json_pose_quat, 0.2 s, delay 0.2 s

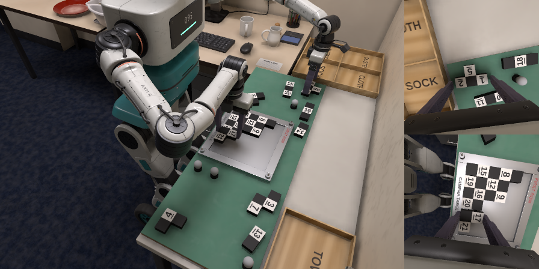R 340 -81 63, 0 0 -100, 100 0 0, 67. L 532 353 47, 0 0 -100, -6 -100 0, 112. Base. Camera 586 -760 788, -32 62 -72, 89 45 -1
{"right": {"position": [0.340, -0.081, 0.063], "rotation": [0.001, -0.708, -0.706, 0.002], "gripper": 0.067}, "left": {"position": [0.532, 0.353, 0.047], "rotation": [0.001, -1.000, 0.031, 0.001], "gripper": 0.112}, "base": [0.000, 0.000, 0.000]}

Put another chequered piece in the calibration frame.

{"right": {"position": [0.340, -0.081, 0.058], "rotation": [0.001, -0.710, -0.705, 0.001], "gripper": 0.061}}
